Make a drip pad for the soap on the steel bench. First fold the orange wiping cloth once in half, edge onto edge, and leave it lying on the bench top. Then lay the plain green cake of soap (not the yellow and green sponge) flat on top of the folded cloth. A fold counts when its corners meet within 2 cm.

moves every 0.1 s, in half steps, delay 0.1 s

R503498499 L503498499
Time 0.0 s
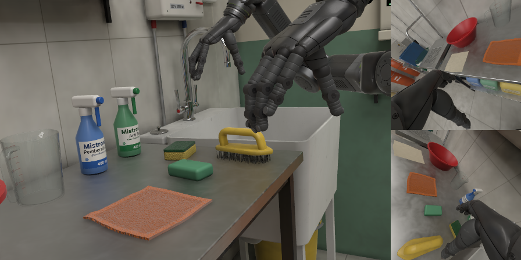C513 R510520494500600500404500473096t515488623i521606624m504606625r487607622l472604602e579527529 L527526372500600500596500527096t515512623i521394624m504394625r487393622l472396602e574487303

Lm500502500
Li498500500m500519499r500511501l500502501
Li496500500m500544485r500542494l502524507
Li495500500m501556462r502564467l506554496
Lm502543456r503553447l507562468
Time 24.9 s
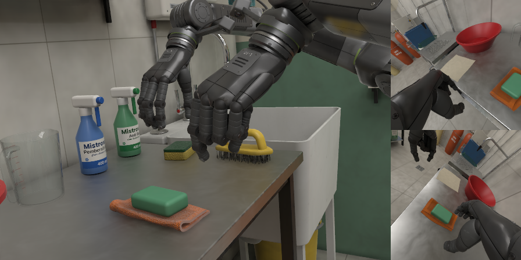C513 R483536442500600500439500421074t515502625i521591625m504591626r487592622l472593608e557495510 L502537377486597522583500555021t515478624i515428625m507456575r490459566l478461559e562508310

hold
hold
hold
hold
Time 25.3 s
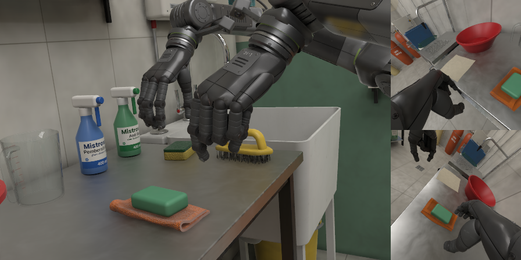C513 R483536442500600500439500421074t515502625i521591625m504591626r487592622l472593608e557495510 L502537377486597522583500555021t515478624i515428625m507456575r490459566l478461559e562508310

done
